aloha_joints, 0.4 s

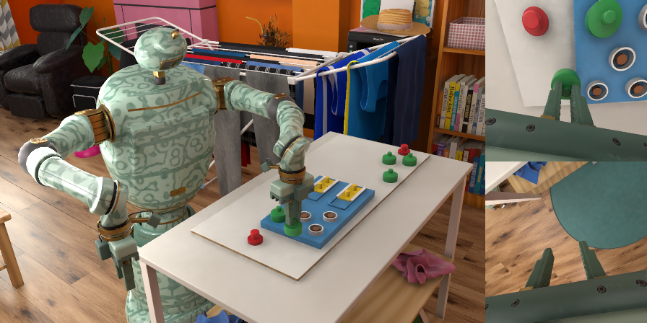R joints 119 43 -108 65 -110 104 -102, 642 -360 106, 0 0 -100, 100 -1 0, 41. L joints 109 8 -94 47 130 -109 74, 674 96 94, 0 0 -100, 0 100 0, 14. Torso joints 186. Base. Camera 1520 -585 786, -76 48 -43, 56 83 -6
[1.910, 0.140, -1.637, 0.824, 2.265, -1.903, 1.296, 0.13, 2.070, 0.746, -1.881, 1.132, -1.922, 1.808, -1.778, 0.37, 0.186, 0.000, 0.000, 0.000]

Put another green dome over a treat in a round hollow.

[1.899, 0.255, -1.611, 0.832, 2.249, -1.926, 1.201, 0.00, 2.071, 0.746, -1.881, 1.133, -1.922, 1.808, -1.778, 0.37, 0.186, 0.000, 0.000, 0.000]
